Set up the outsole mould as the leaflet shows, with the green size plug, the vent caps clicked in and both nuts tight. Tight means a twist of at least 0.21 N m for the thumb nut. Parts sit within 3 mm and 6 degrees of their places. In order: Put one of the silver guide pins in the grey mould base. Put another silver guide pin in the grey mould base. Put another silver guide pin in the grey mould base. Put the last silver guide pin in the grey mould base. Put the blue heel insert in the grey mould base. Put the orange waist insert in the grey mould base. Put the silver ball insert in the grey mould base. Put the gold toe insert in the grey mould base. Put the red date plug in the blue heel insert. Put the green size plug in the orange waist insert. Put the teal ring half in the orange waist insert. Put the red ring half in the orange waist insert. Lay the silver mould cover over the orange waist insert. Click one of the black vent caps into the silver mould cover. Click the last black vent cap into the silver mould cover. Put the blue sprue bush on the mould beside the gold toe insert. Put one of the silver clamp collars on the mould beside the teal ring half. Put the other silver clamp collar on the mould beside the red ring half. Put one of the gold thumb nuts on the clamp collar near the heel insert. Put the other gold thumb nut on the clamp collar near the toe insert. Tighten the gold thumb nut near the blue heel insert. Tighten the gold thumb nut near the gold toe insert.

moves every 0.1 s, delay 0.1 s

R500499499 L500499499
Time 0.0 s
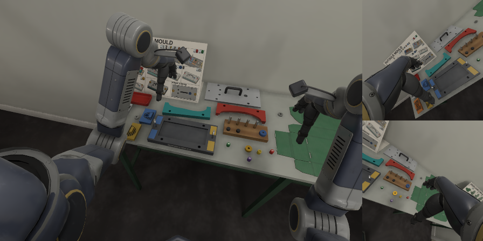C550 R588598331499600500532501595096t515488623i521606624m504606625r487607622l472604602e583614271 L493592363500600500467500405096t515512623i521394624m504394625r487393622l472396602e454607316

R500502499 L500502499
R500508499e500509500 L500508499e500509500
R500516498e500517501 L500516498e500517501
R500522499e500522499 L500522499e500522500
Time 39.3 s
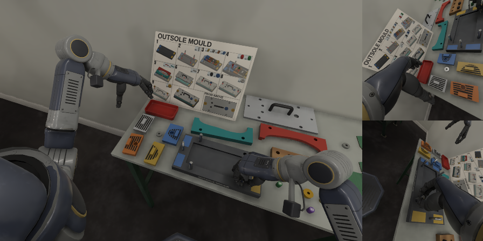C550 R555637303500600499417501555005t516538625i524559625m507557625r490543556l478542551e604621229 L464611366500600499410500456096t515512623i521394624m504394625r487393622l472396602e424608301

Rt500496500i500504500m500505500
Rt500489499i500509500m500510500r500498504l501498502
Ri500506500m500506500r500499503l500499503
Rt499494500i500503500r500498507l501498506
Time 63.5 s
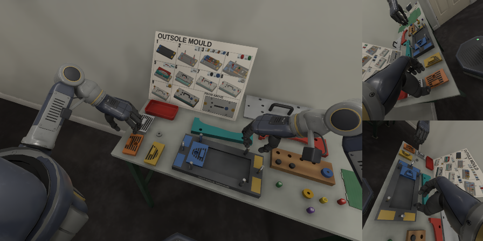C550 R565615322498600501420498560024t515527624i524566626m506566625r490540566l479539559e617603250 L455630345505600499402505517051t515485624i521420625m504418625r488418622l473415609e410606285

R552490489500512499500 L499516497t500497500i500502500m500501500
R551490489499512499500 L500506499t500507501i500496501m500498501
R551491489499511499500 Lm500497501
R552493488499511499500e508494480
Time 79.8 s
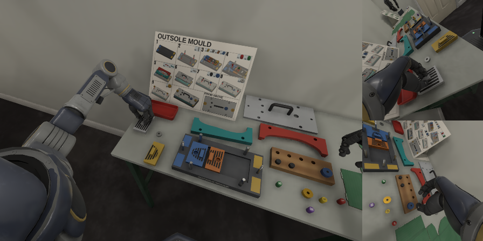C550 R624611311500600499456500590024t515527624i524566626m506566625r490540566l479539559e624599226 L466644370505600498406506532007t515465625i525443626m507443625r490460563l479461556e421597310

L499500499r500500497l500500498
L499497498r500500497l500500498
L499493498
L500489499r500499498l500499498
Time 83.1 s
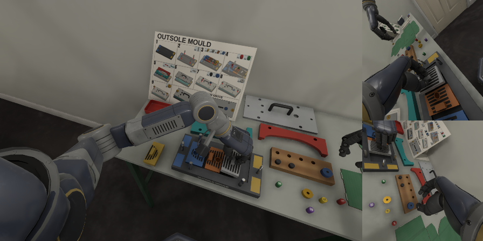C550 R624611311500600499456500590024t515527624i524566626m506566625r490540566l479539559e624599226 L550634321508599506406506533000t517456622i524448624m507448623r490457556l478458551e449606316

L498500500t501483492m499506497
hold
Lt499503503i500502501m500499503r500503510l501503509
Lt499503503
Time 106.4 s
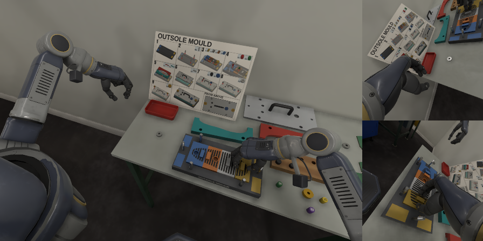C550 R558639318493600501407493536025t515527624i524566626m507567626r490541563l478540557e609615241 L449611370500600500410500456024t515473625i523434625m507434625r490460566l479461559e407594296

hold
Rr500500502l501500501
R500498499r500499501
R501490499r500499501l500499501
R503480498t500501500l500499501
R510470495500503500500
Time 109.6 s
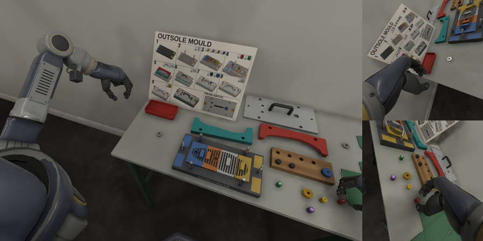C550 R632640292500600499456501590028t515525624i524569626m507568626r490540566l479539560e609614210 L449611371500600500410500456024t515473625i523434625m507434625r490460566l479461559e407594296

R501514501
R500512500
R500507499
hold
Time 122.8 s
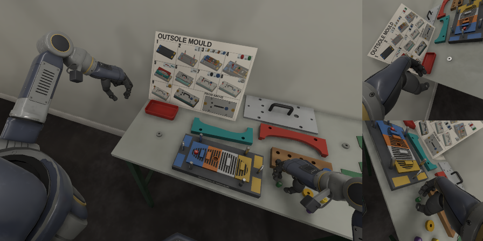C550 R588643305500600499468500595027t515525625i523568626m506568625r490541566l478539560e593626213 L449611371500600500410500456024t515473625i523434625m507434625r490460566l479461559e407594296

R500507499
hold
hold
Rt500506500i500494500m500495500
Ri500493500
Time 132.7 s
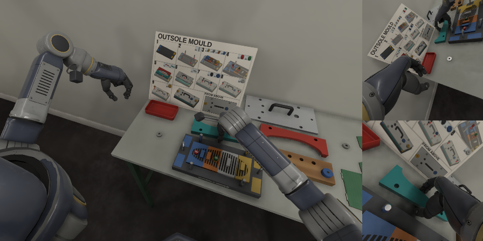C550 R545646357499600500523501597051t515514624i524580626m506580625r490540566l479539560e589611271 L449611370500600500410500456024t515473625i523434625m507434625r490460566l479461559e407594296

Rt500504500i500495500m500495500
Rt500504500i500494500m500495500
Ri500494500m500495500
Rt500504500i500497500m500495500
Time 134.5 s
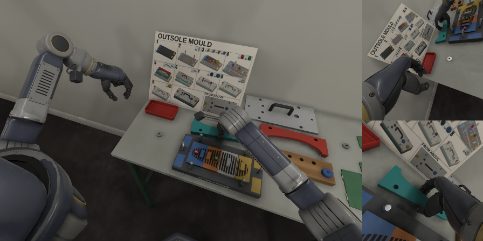C550 R545645356499600499523501597034t515521624i524572625m506570625r490540558l479539553e589610271 L449611370500600499410500456024t515473625i523434625m507434625r490460566l479461559e407594296

R496454484e505487511
R494453474500502500500e504490508
R492460464r500502499l500501499e502495504
R489470456500502500500
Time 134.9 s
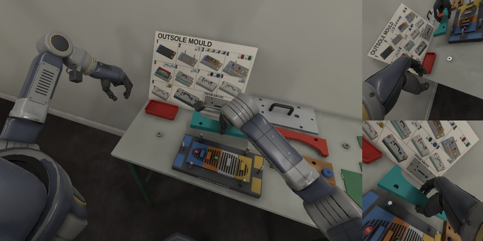C550 R543628350499600500525500597034t515521624i524572625m506570625r490540557l479540552e591606274 L449611370500600499410500456024t515473625i523434625m507434625r490460566l479461559e407594296

R488478451500503500500
R487488448499504500500e495507495
R486497448499503500500e495509493
R488508452499503500500e494514488
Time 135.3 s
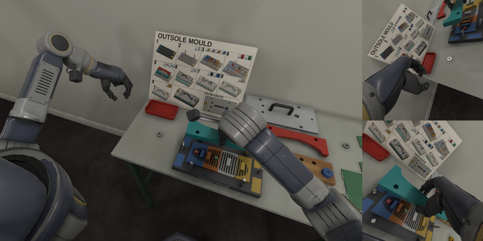C550 R538618330499600501529500596034t515521624i524572625m506570625r490542556l478541551e590609273 L449611370500600500410500456024t515473625i523434625m507434625r490460566l479461559e407594296

R491516459e495517484
R494518473e497514484
R497516486500501500500e499510487
R499509494
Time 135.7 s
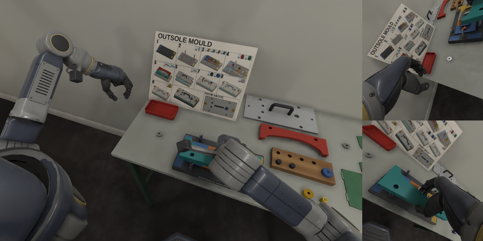C550 R534624313499600500531500595034t515521624i524572625m506570625r490542556l478541551e589615266 L449611370500600500410500456024t515473625i523434625m507434625r490460566l479461559e407594296

hold
hold
hold
hold
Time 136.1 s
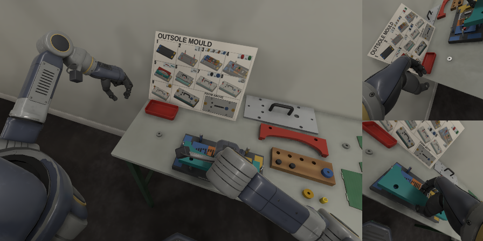C550 R534627312499600500532500595034t515521624i524572625m506570625r490542556l478541551e589617264 L449611370500600499410500456024t515473625i523434625m507434625r490460566l479461559e407594296

R501500499500502497500
R501502499500503496500
R500503499500502497500t504521495m499490497r499501499l500501500
R501503499
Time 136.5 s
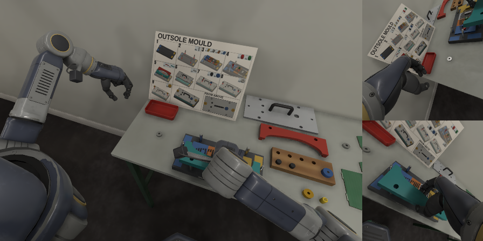C550 R534628312502600500534499594034t515521624i524572625m506570625r490542556l478541551e588616265 L449611370500600500410500456024t515473625i523434625m507434625r490460566l479461559e407594296

R501502498
R501501497
R500502498
R500502499
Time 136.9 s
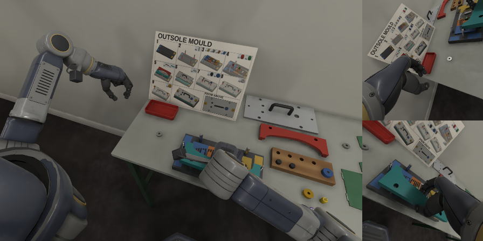C550 R534630312503600500535499594034t517521624i524572626m506569625r489543556l478542551e588617265 L449611370500600500410500456024t515473625i523434625m507434625r490460566l479461559e407594296

R501501499t501522495m500492497
hold
hold
R500495499
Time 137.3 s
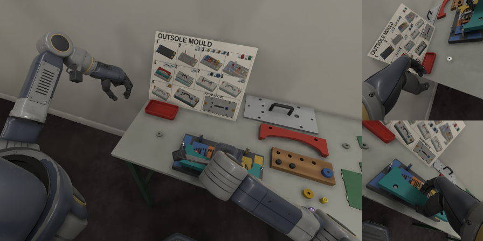C550 R534631312503600500535499594034t517521625i524572625m506569625r489543556l478542551e588617264 L449611370500600500410500456024t515473625i523434625m507434625r490460566l479461559e407594296

R500493499
R500492499
R501492499
R501493498501499502500t500521495i498488498
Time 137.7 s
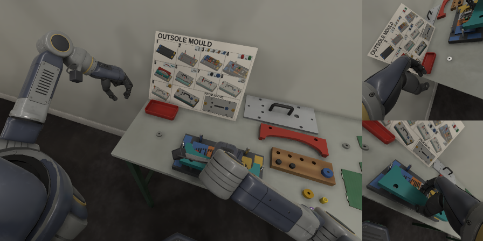C550 R534629312503600500535499594034t517521625i524572625m506569625r489543556l478542551e587617265 L449611370500600500410500456024t515473625i523434625m507434625r490460566l479461559e407594296

R501494498502498503500
R502496498502498503500
R501496499501497503500
hold
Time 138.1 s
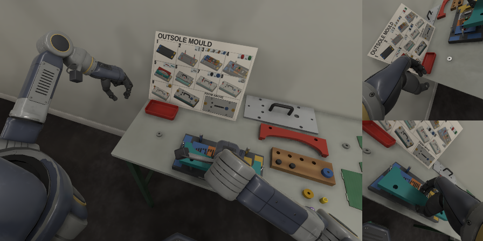C550 R534627312500600502533498594034t516521625i524572626m506569625r489543556l478542551e588617264 L449611370500600500410500456024t515473625i523434625m507434625r490460566l479461559e407594296

R501497499501500500500
hold
R500498498
hold
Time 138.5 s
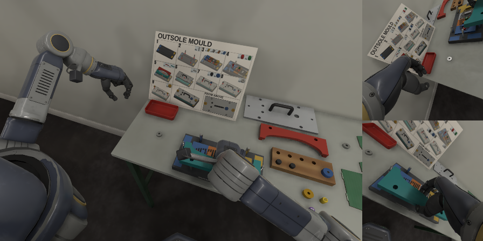C550 R534627312499600502532498595034t515521625i524572626m506569625r489543556l478542551e589617263 L449611370500600500410500456024t515473625i523434625m507434625r490460566l479461559e407594296

hold
hold
R500500498501502500500
R500502498502503500500
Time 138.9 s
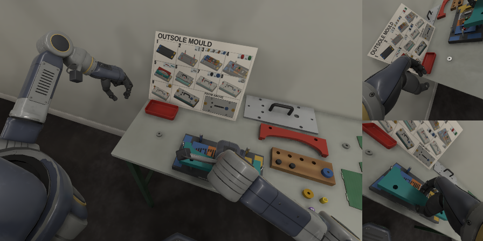C550 R534627312499600502532498595034t515521625i524572626m506569625r489543556l478542551e589617263 L449611370500600500410500456024t515473625i523434625m507434625r490460566l479461559e407594296

R500503499
R501502499501501500500
R501502498
R500502497
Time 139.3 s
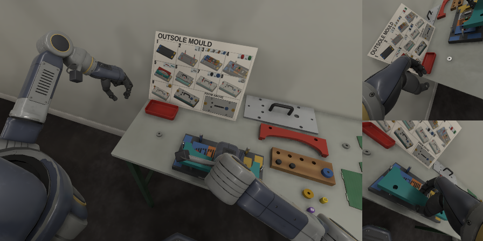C550 R534629312499600504535497594034t515521625i524572626m506569625r489543556l478542551e589618262 L449611370500600500410500456024t515473625i523434625m507434625r490460566l479461559e407594296

R500502498
R501502499e503499498
R501501499e503499499
Re501500500
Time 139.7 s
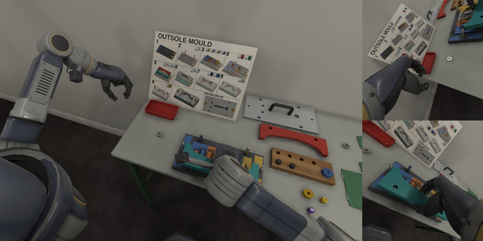C550 R534631312499600504535496594034t515521625i524572626m506569625r489543556l478542551e589619260 L449611370500600500410500456024t515473625i523434625m507434625r490460566l479461559e407594296

hold
hold
R500503499
R500509499
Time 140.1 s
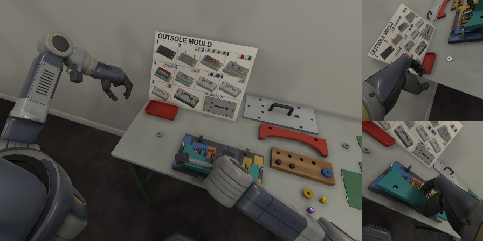C550 R534631312499600504535496594034t515521625i524572626m506569625r489543556l478542551e589619260 L449611370500600500410500456024t515473625i523434625m507434625r490460566l479461559e407594296

R501512499500501501500
R500511499
R499509499500500500500e502502496
R500506499e502500499
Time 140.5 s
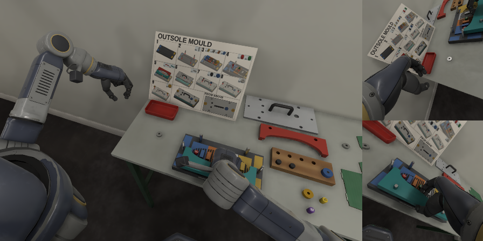C550 R534637312498600504536497593034t515521625i523572626m506569625r489543556l478542551e589621256 L449611370500600500410500456024t515473625i523434625m507434625r490460566l479461559e407594296

R502503498e503500497
R503501497
R503500498
R501500498
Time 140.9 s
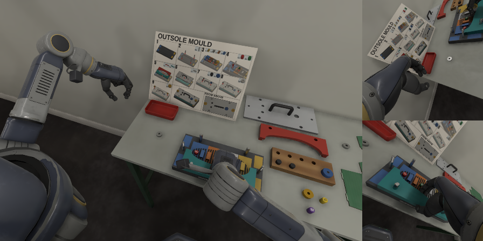C550 R534639312498600504535497594034t515521625i523572626m506570625r489543556l478542551e590621254 L449611370500600500410500456024t515473625i523434625m507434625r490460566l479461559e407594296

R500500499
R499500500
hold
hold
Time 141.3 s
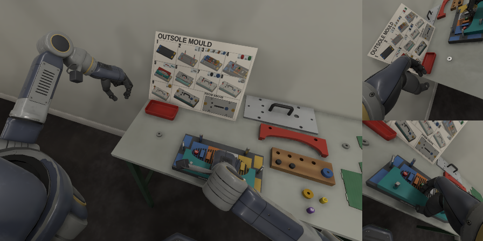C550 R534640312498600504535497593034t515521625i523572626m506570625r489543556l478542551e590622254 L449611370500600500410500456024t515473625i523434625m507434625r490460566l479461559e407594296

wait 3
R501500499t501511498i499494499m500495499
Rt500501500i500499500m500499500
Rt500499500i500502500m500502500
Rt500498500i500503500m500503500
Rt500497500i500504500m500504500
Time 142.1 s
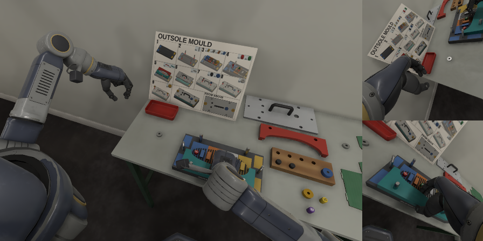C550 R534640312498600504535497594037t515519625i524573626m506570625r489543556l478542551e590622254 L449611370500600500410500456024t515473625i523434625m507434625r490460566l479461559e407594296

Rt500493500i500507500m500509500r500499502l500499501
Rm500510500r501497503l501498505
Rt500496499i500504499m501510499r500498506l501499503
Ri500501499r500499504l501499505
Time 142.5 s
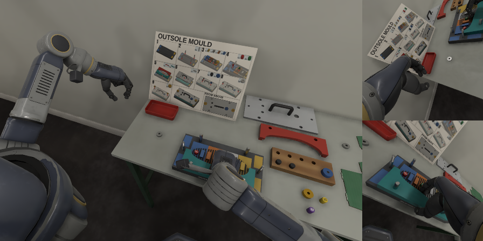C550 R534640312498600504535497594050t515514625i523579626m506579625r490541557l478541553e590622254 L449611370500600500410500456024t515473625i523434625m507434625r490460566l479461559e407594296

Rt500501500m501500500l501499504
Rm500497501r500500502
Rr500500502l500499502
Rr500500502l500500502
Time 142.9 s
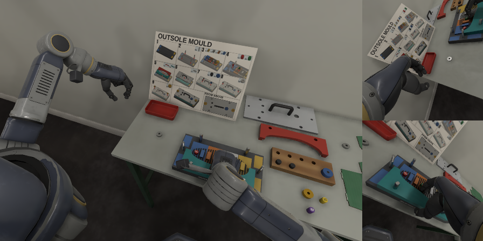C550 R534640312498600504535497594053t515513624i524580625m507582625r490540562l479539558e590622254 L449611370500600500410500456024t515473625i523434625m507434625r490460566l479461559e407594296

Rr500500502
Rm500499500r500500502
R500494499r500500502
R501485499m500499500
R509478503
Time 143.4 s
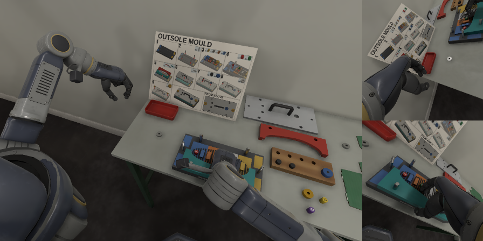C550 R534638312498600504535497594052t515513625i524580625m506580625r490540566l478539560e590622255 L449611370500600500410500456024t515473625i523434625m507434625r490460566l479461559e407594296

R524477510
R537482516499500500500
R544487521499499500500e524490493
R548492523e525490490
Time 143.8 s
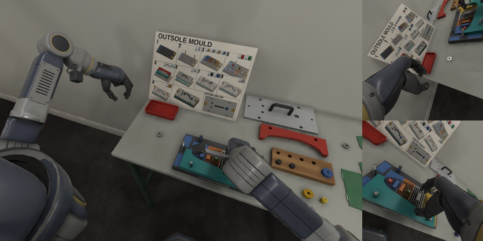C550 R546630318498600503535498594052t515513625i524580625m506580625r490540566l478539560e594619256 L449611370500600500410500456024t515473625i523434625m507434625r490460566l479461559e407594296

R550495523
R549498523500500500500
R549499524499500500500
R549500524
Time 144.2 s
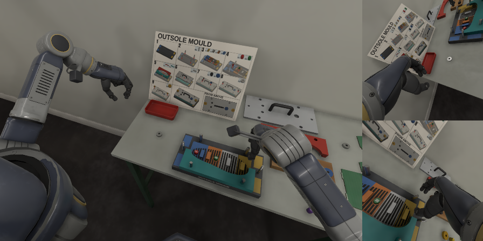C550 R567628329498600502534499594052t515513625i524580625m506580625r490540566l478539560e603615252 L449611370500600500410500456024t515473625i523434625m507434625r490460566l479461559e407594296

R549502523500499500500e516489495
R549503523
R549504522500500499500
R548507522
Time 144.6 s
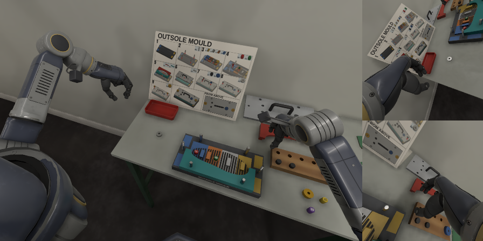C550 R588629341498600500533500594052t515513625i524580625m506580625r490540566l478539560e610610250 L449611370500600500410500456024t515473625i523434625m507434625r490460566l479461559e407594296

R548509522500499500500
R546511521e508488505
R542514520e506489507
R532516515e502493507
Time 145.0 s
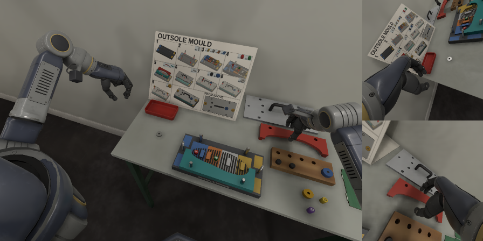C550 R609634351498600499532501595052t515513625i524580625m506580625r490540566l478539560e614606251 L449611370500600500410500456024t515473625i523434625m507434625r490460566l479461559e407594296

R519517509500500499500
R508512504
R502505501
R500501499
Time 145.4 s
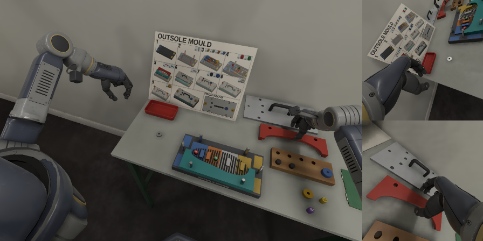C550 R616640355499600499532501595052t515513625i524580625m506580625r490540566l478539560e614604253 L449611370500600500410500456024t515473625i523434625m507434625r490460566l479461559e407594296

hold
hold
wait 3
R499499499
hold
